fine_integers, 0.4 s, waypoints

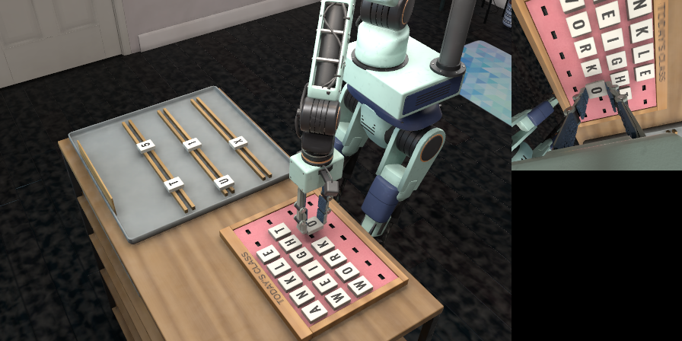R 438 278 70, 0 0 -100, 100 0 0, 41. Base. Camera 976 943 957, -38 -65 -66, -85 52 -1
43846,27827,7038,-22248,-22179,57,4069,0,0,0

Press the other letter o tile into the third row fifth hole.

43801,28064,6780,-22237,-22181,-12,2988,-15,-3,1
